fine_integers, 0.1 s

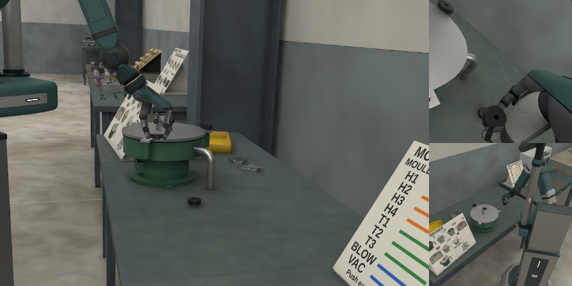R 363 352 192, -1 0 -100, 68 73 -1, 18, tips 16 24 124, 16 68 125, 6 45 62. Base. Camera 1327 -569 482, -62 75 -23, 76 64 4
36257,35206,19221,-11490,-29155,79,1757,1588,2411,12435,1551,6795,12545,647,4541,6249,0,0,0

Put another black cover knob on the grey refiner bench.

40755,34462,15065,-12507,-28836,34,246,1719,4743,11714,1886,4369,11738,650,4544,6241,8,0,-3
